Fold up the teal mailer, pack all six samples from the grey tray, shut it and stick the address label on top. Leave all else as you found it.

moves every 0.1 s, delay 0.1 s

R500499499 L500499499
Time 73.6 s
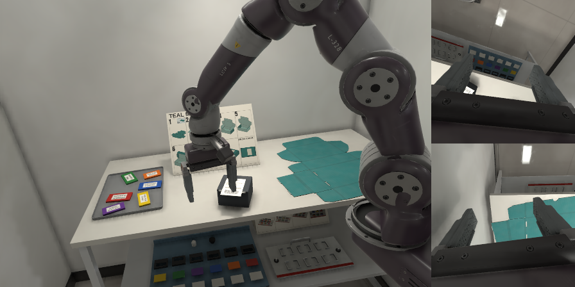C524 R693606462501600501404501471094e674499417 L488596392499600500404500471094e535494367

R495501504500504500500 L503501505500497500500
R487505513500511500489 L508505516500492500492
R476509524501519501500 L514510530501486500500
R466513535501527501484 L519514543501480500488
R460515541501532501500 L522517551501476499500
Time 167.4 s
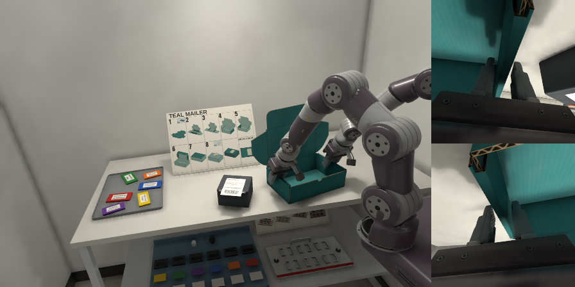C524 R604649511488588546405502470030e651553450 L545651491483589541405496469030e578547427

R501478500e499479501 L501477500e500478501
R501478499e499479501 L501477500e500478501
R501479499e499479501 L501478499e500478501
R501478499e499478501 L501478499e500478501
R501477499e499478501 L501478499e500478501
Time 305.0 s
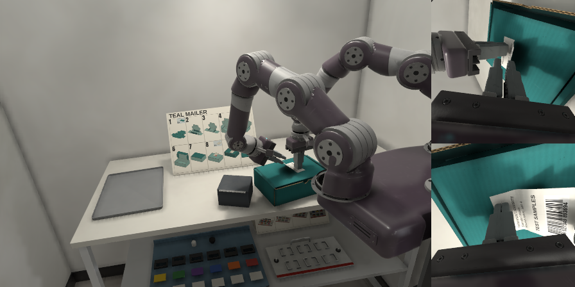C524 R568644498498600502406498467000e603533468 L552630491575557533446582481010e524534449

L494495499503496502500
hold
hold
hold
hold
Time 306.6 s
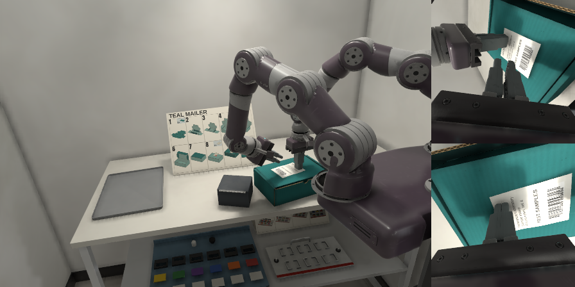C524 R569644498498600502406499467000e603533468 L547627489572557541445582482010e522531445

R491487496 L469484481499501501500
R471486488499500499500 L468482477498502502500
R458491483 L468482474495504504522
R456498482 L468482470492506507500
R467504487 L473485472490507509540
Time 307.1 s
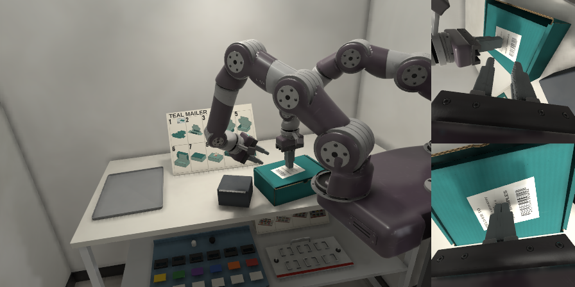C524 R556639493500600500406500467000e599534464 L530619478570562535441578480032e516525435

R484509493 L481488478492506507540
R497512498 L489492486494505505533
R502511500
R501507500
hold
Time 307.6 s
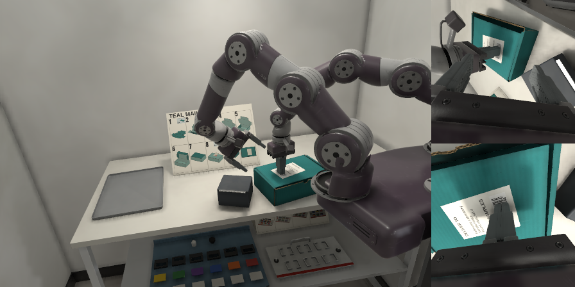C524 R550644491500600500406500467000e593540463 L523615470566571524433570477094e517519429

R501500499
R501493499
R510489504
R526490511
R530498512
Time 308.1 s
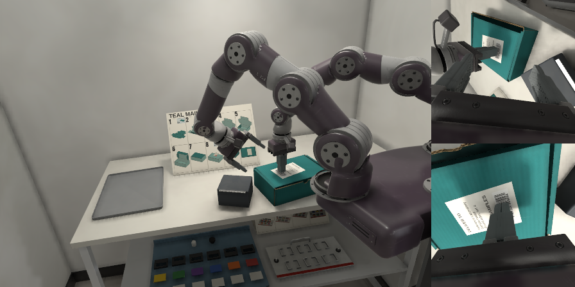C524 R552641492500600500406500467000e595538463 L522615470566571523433570477094e517519430

R518506507
R506510502
R500509500
R500505499
R501504499
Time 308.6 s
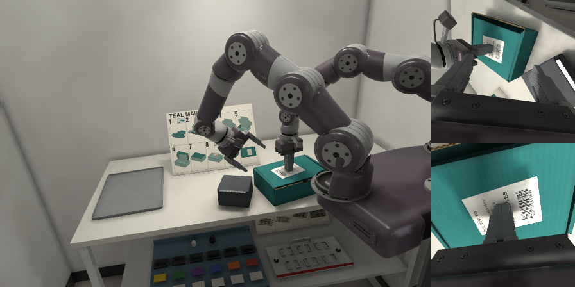C524 R558644495500600500406500467000e598537466 L522615470566571523433570477094e517519430

R501500499
R501493499
R510489503
R526490511
R530498512
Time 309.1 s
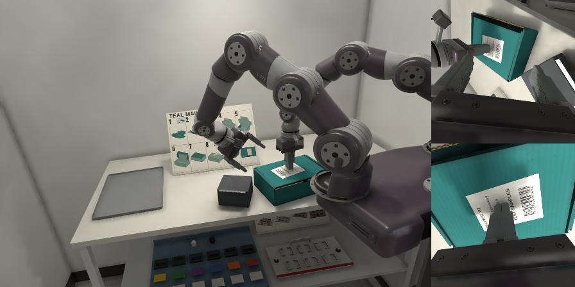C524 R561641496500600500406500467000e599536466 L522615470566571523433570477094e517520430

R518506507
R505510502
R500509500
R500505499
hold
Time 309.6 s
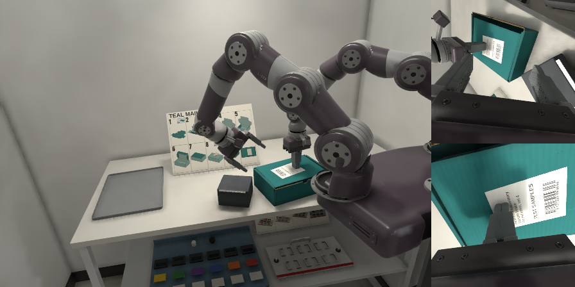C524 R567644499500600500406500467000e602535469 L522615470566571523433570477094e517519430

R501499499
R501491499
R506478499
R516467499
R530464498499500500521
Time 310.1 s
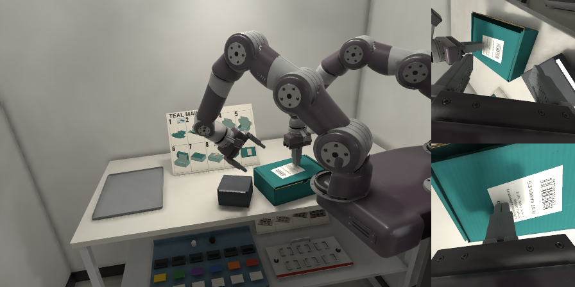C524 R568638499500600500406500467000e604532468 L522615470566571523433570477094e517520430

R543466499
R552469500500500499540
R555470500500500499532
R549474499499500499540
R538480498499501499540
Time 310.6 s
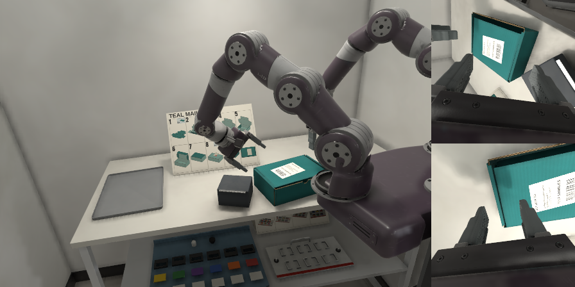C524 R591622500499600500406499467068e620515464 L523615470566571523433570477094e517520430

R525487499500500499511
R512494499500500499500
hold
hold
hold
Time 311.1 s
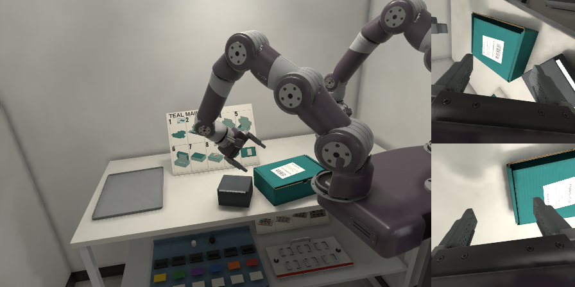C524 R599618499500600500405500467094e627509461 L522615470566571523433570477094e517520430

hold
hold
R503499500 L501498498
hold
hold
hold
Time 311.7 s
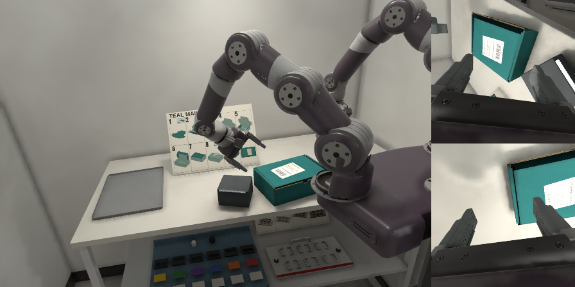C524 R600617499500600500405500467094e627509461 L522615470566571523433570477094e517519429

hold
hold
L502499499
hold
hold
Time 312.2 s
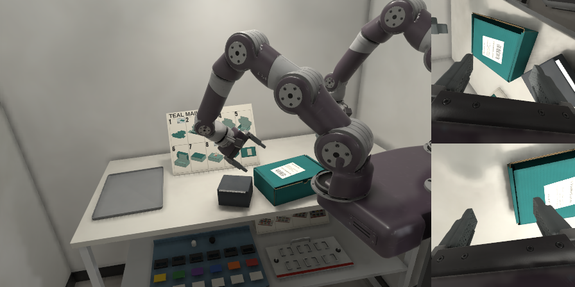C524 R600617499500600500405500467094e627509461 L523615470566571523433570477094e517519429

hold
hold
hold
hold
hold
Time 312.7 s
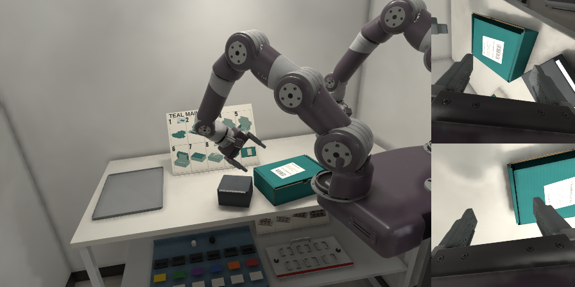C524 R600617499500600500405500467094e627509461 L523615470566571523433570477094e517519429

done
